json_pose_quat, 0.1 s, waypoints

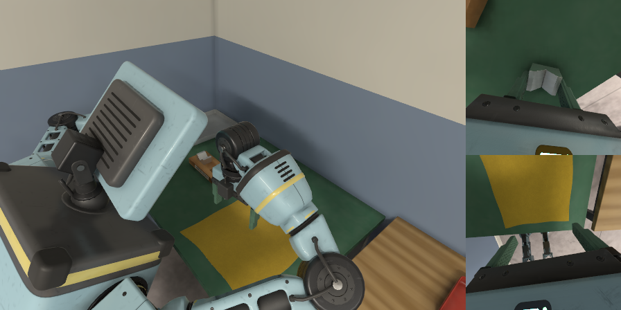R 398 -169 220, 0 0 -100, 0 -100 0, 110. L 472 297 30, 1 0 -100, -92 -39 0, 55. Base. Camera 29 -492 749, 60 54 -59, 69 -73 2
{"right": {"position": [0.398, -0.169, 0.220], "rotation": [0.000, -1.000, 0.000, 0.000], "gripper": 0.110}, "left": {"position": [0.472, 0.297, 0.030], "rotation": [0.001, -0.834, 0.552, -0.003], "gripper": 0.055}, "base": [0.000, 0.000, 0.000]}

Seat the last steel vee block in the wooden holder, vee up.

{"left": {"position": [0.480, 0.290, 0.084], "rotation": [0.001, -0.835, 0.550, -0.001], "gripper": 0.045}, "base": [-0.001, 0.000, 0.000]}
